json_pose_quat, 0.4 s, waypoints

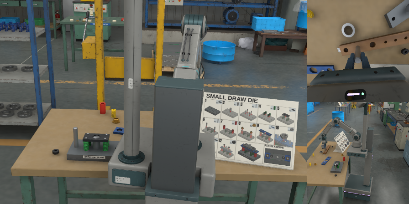R 622 -25 106, 0 0 -100, 4 -100 0, 19. Base. Camera -1068 -55 809, 92 13 -37, 15 -99 3
{"arm": {"position": [0.622, -0.025, 0.106], "rotation": [0.001, -1.000, -0.018, 0.001], "gripper": 0.019}, "base": [0.000, 0.000, 0.000]}

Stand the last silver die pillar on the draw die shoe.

{"arm": {"position": [0.624, -0.026, 0.137], "rotation": [0.001, -1.000, -0.018, -0.001], "gripper": 0.000}}
